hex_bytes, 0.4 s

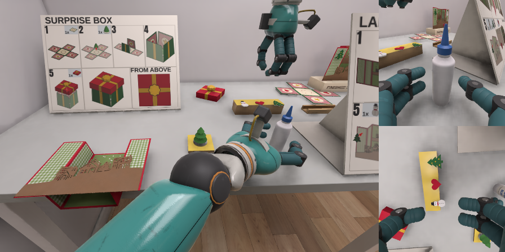R 210 123 438, 0 100 0, 3 0 -100, 42, tips 0 -30 129, 12 29 131, -12 29 130. L 189 213 269, 75 21 62, 64 0 -77, 48, tips 0 33 146, 12 -32 147, -12 -32 147. Base. Head -24 34. Camera 257, 0 56 83, 100 0 0

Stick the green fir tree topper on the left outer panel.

800800800800800800AAA8008008008008008008008008007FA8016F18008008009E8800800800800800800800800800800800800800800
